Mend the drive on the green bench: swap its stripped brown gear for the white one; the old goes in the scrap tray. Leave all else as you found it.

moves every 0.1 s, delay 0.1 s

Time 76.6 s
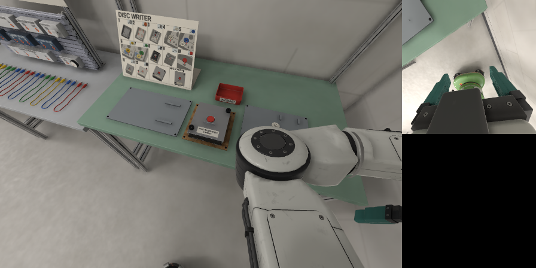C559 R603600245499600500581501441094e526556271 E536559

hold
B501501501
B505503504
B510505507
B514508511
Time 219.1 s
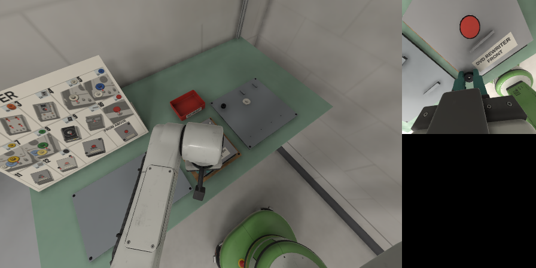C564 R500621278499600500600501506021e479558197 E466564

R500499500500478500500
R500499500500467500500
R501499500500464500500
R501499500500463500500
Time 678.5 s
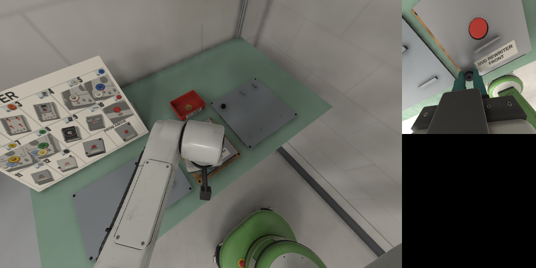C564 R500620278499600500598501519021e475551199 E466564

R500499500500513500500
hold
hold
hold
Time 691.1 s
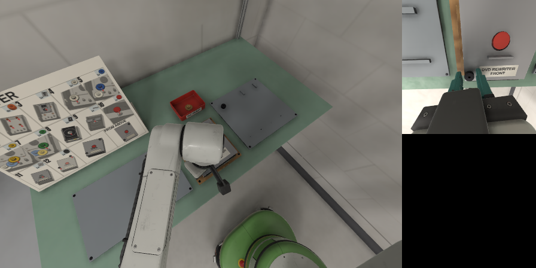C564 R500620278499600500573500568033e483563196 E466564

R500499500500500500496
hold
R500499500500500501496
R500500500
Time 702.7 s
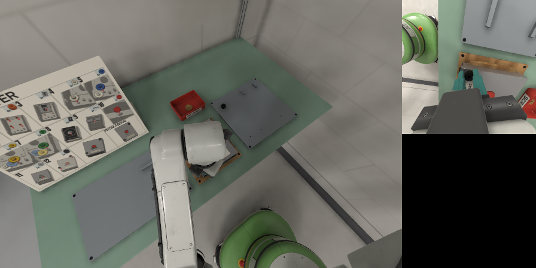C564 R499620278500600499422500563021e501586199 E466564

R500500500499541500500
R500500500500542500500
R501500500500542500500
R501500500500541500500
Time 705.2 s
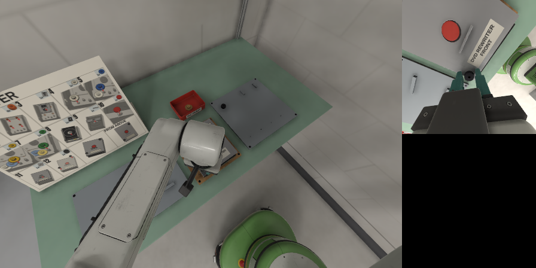C564 R500620277499600501595501470034e470540203 E466564

hold
hold
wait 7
R500499500500493500500
R500499500500481500500
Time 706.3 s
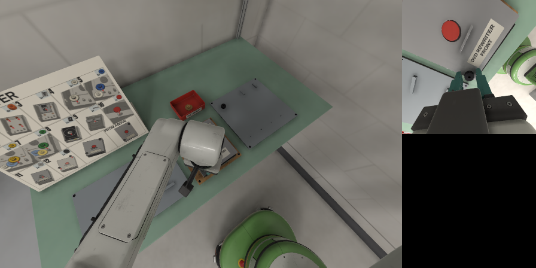C564 R500620277499600501595501470033e470540203 E466564

R501500500500471500500
R501500500500468500500
R500500500500468500500
R500500500500468500500
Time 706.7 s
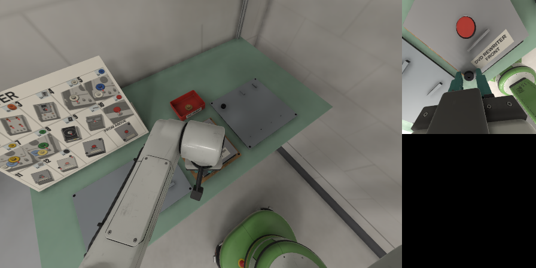C564 R500620278499600500600501505033e473546200 E466564

R500500500500468500500
R500500500500468500500
R500500500500468500500
R500500499500468500500
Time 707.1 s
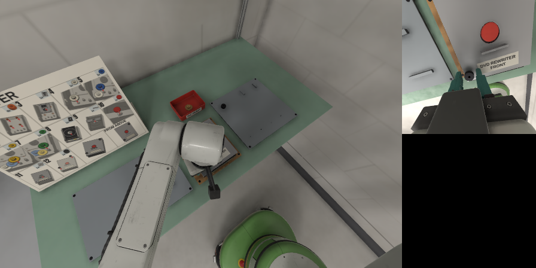C564 R500620278499600500587500549033e477554198 E466564

R500499500500468500500
R500500500500468501500
R500500500500468501500
R500500500500468500500
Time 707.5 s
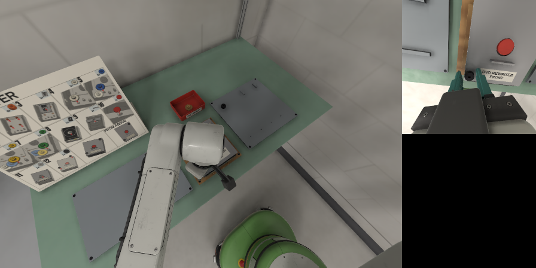C564 R500620278499600500556501583033e482562196 E466564

R500500500500468500500
R500500500500468500500
R500499500500468500500
R500499500500468500500
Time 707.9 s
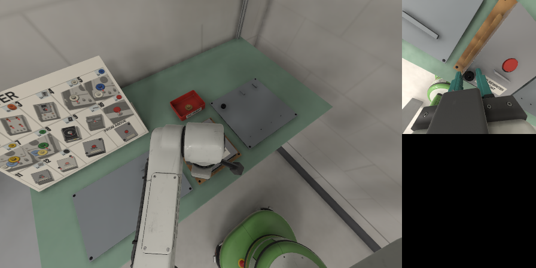C564 R499620278499600500512501599033e488571196 E466564

R500500500500468500500
R501500500500468500500
R501500500500469500500
R501500500500469500500
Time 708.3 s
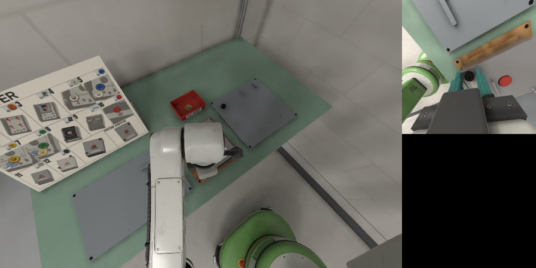C564 R499620278500600499466500594033e495579197 E466564

R500500500500468500500
R500499500500468500500
R500500500500468501500
R500500500500468501500
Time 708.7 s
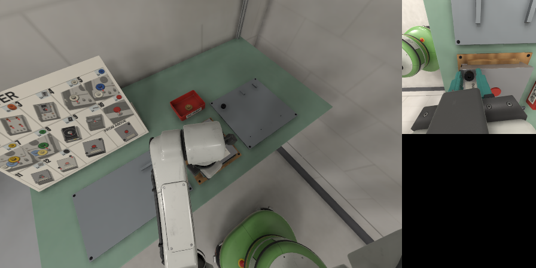C564 R499620278500600499428501569033e503588199 E466564

R500500500500468500500
R500500500500475500500
R501500500500487500500
hold
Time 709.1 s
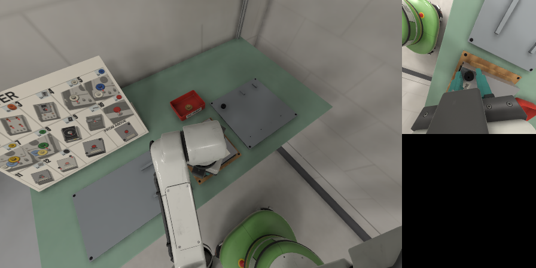C564 R499620278500600500406500533033e507591201 E466564

hold
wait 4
R500499500500500500496
hold
hold
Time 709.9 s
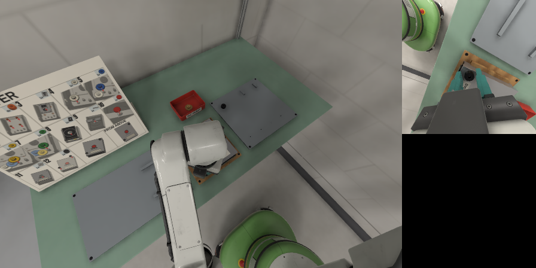C564 R499620278500600500405500530033e506591201 E466564

hold
hold
R500500500500500500496
hold
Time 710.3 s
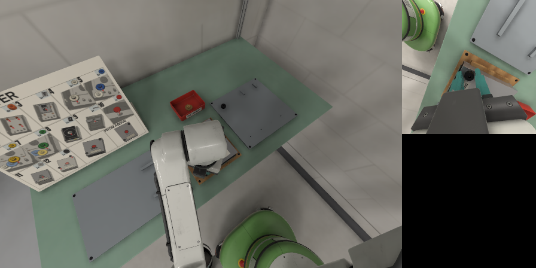C564 R499620278500600500405500530029e506591201 E466564

R500500500500500500496
hold
R500500500500500500496
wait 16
R500500500500509500500
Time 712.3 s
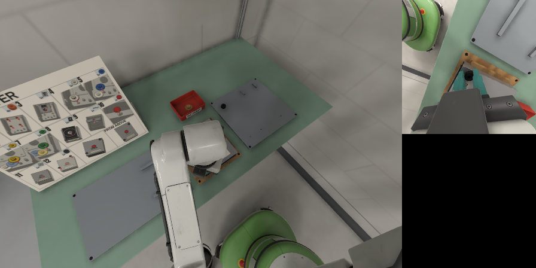C564 R499620278500600500405500530021e506591201 E466564

R500500500500525500500
R500500500499537500500
R500500500499541500500
R500500500500542500500
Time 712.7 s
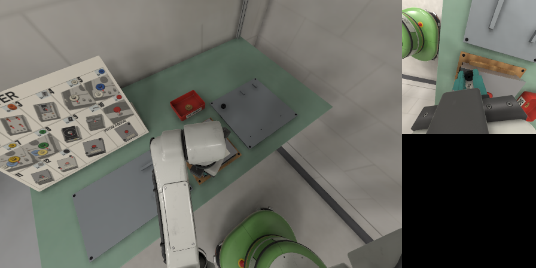C564 R499620278500600499418500557021e501586199 E466564

R500500500500542500500
R500500501500541500500
R500500501500541500500
R500500501500541500500
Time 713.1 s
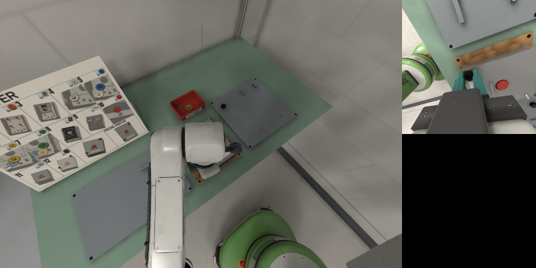C564 R499620278500600499465500593021e492577197 E466564

R501500500500541500500
R501500500500541500500
R501500500500542500500
R501499500500542500500
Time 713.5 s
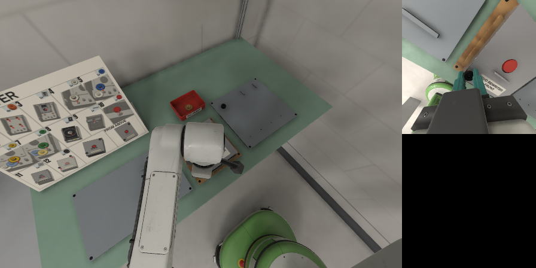C564 R499620278499600500523500597021e485567196 E466564

R501499500500541500500
R501499500500541500500
R500499500500541500500
R500499500499542500500
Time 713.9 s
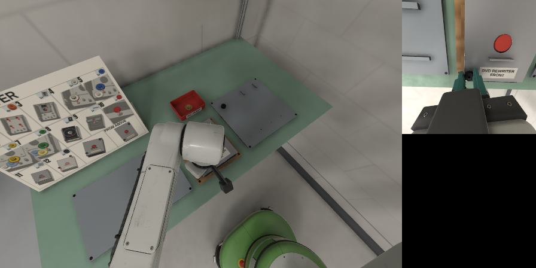C564 R500620278499600500574500567021e478557197 E466564

R500499500500542500500
R501499501500541500500
R501499501500541500500
R501499501500541500500
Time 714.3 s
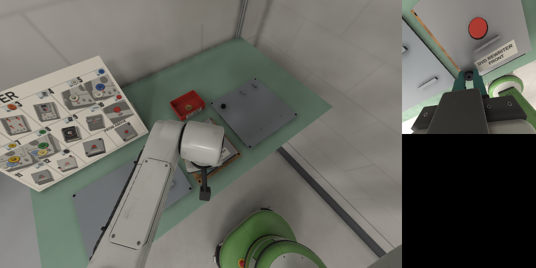C564 R500620278499600500599500514021e473547200 E466564

R500499500500533500500
R500499500500517500500
hold
hold
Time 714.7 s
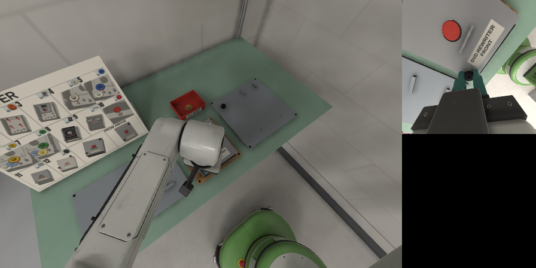C564 R500620277500600500595500470021e470540203 E466564

R500500500500500500514
R500500500500500500512
hold
hold
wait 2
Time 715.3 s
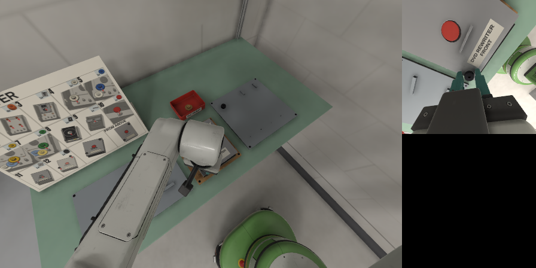C564 R500620277500600500595500469033e470541203 E466564

hold
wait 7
R500499500500493500500
R500499500500481500500
R501500500500471500500
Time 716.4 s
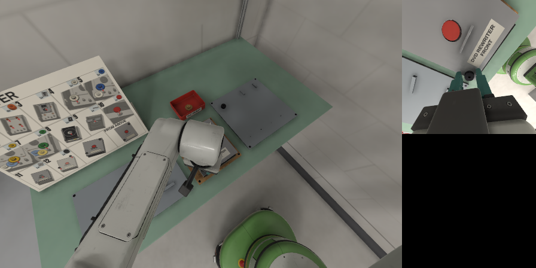C564 R500620277500600500596500473033e470541202 E466564

R501500500500468500500
R500500500500468500500
R500500500500468500500
R501500500500468500500
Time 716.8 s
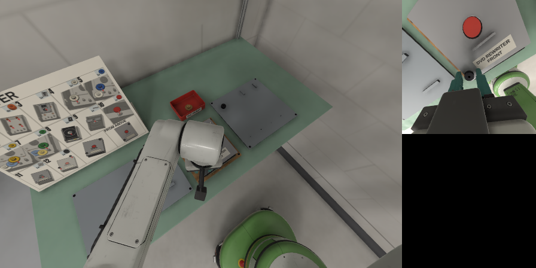C564 R500620278500600500599500516033e474548200 E466564

R500499500500468500500
R500500499500468500500
R500500499500468501500
R500500500500468501500
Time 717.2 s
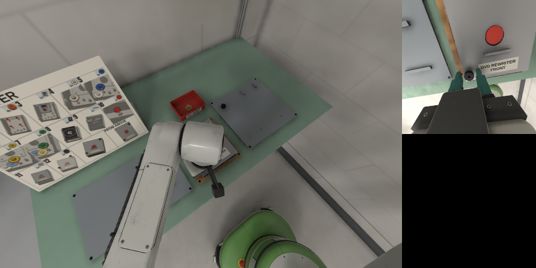C564 R500620278500600500581500559033e478556197 E466564

R500500501500468500500
R500500501500468500500
R500500500500468500500
R500500499500468500500
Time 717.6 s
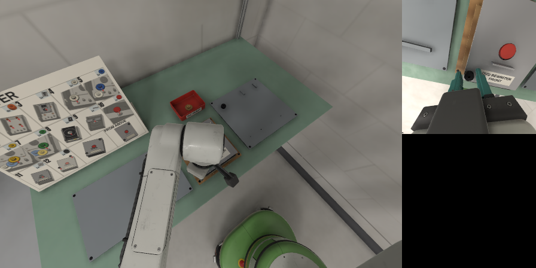C564 R500620278499600500546500589033e483564196 E466564

R500499500500468500500
R500500500500468500500
R501500500500468500500
R501500500500468500500
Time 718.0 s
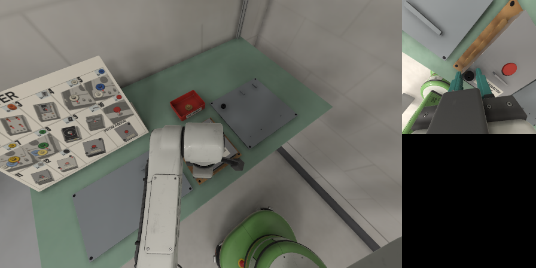C564 R499620278500600500501500600033e489573196 E466564

R500500500500468500500
R500500500500469500500
R500499500500468501500
R500499501500468501500
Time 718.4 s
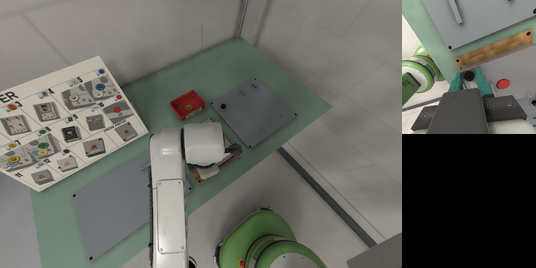C564 R499620278500600500456500590033e497581197 E466564

R500500500500468500500
R500500500500468500500
R500500500500468500500
R501500500500468500500
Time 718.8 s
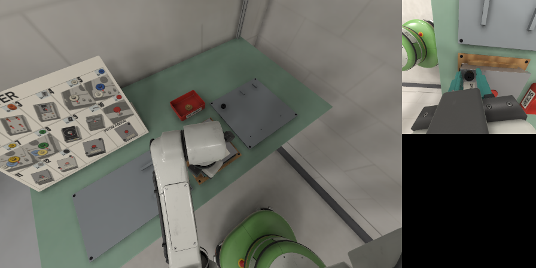C564 R499620278500600500420500561033e505590200 E466564

R500500500500475500500
hold
R500499500500497500500
hold
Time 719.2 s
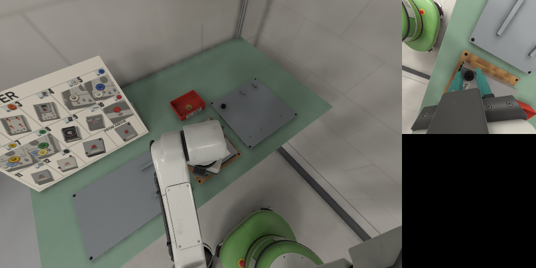C564 R499620278500600500405500531033e507591201 E466564

hold
hold
hold
hold
R500500500500500500496
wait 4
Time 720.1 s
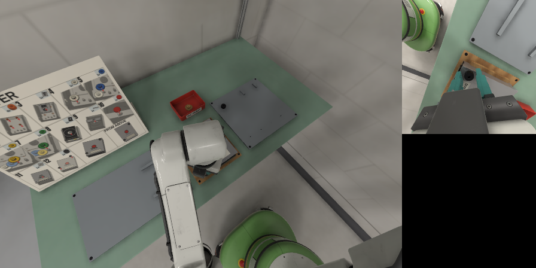C564 R499620278500600500405500530032e506591201 E466564

R500500500500500500496
hold
R500500500500500500496
hold
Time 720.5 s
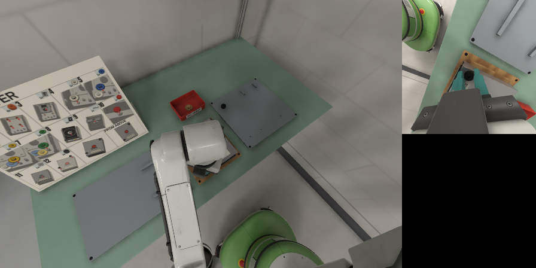C564 R499620278500600500405500530025e506591201 E466564

R500500500500500500496
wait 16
R500500500500509500500
R501500500500525500500
R501500500500537500500
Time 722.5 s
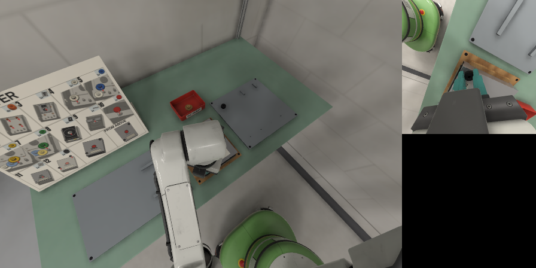C564 R499620278500600500406500534021e506591200 E466564

R501500500500541500500
R500500500500541500500
R500500500500541500500
R500500500500542500500
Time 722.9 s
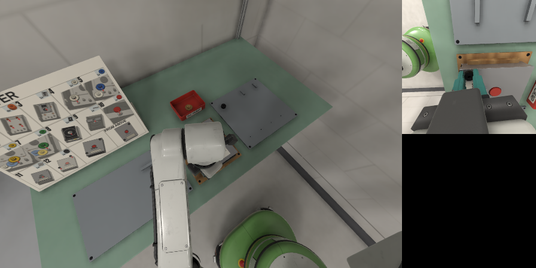C564 R499620278500600500439500579021e497582197 E466564

R500500500500542501500
R500500500500541501500
R501500500500541500500
R501500500499541500500
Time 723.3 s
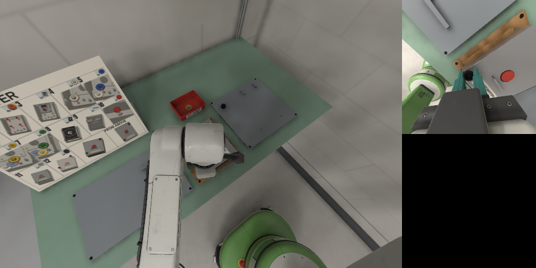C564 R499620278499600500494500600021e489572196 E466564

R501500500499541500500
R500499500500541500500
R500499500500542500500
R500499500500542500500
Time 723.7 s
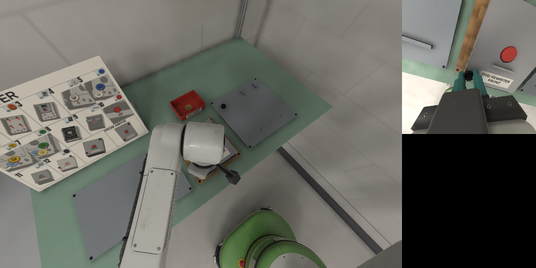C564 R500620278499600500551500586021e482562196 E466564

R500499500500541500500
R500499500500541500500
R500499500500541500500
R500499500500541500500
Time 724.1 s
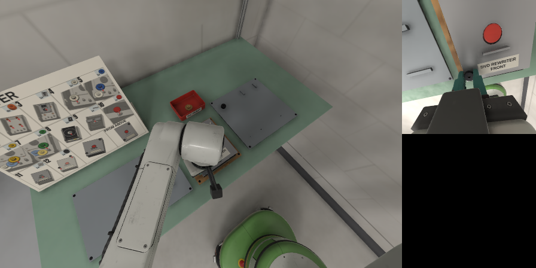C564 R500620278499600501591500542021e476552198 E466564

R500499500500541500500
R500499500500542500500
R500499500500533500500
R500499500500517500500
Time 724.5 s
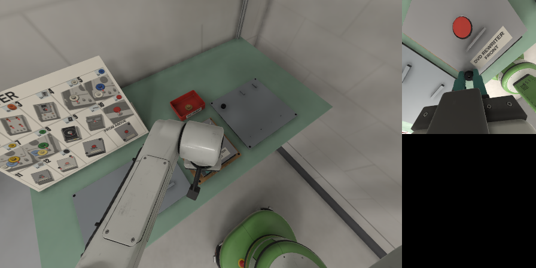C564 R500620277500600501599500484021e471543201 E466564

hold
hold
R500500500500500500515
R500500500500500500512
hold
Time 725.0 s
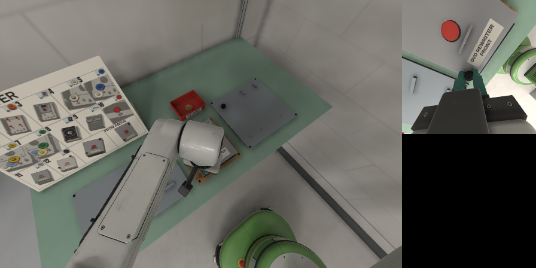C564 R500620277500600501595500469021e470541202 E466564

hold
hold
hold
hold
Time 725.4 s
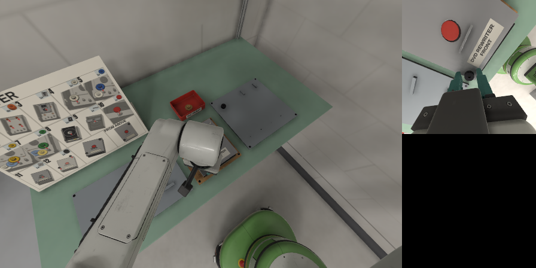C564 R500620277500600501595500469033e470541202 E466564

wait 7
R500499500500493500500
R500499500500481500500
R501500500500472500500
R501500500500468500500
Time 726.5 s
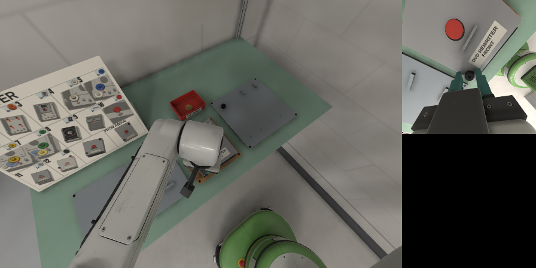C564 R500620277500600501598500481033e471542201 E466564

R500500500500467500500
R500500500500468500500
R500500500500468500500
R500499500500468500500
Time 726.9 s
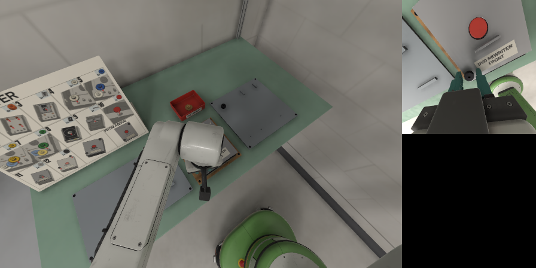C564 R500620278500600501596500527033e475550199 E466564

R500500500500468500500
R500500500500468500500
R500500500500468500500
R500500500500468501500
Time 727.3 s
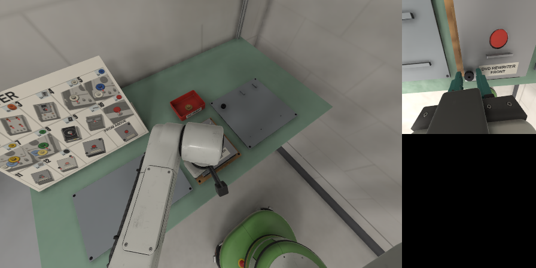C564 R500620278500600501574500567033e480558197 E466564

R500500500500468501500
R500500500500468500500
R500500500500468500500
R500500500500468500500
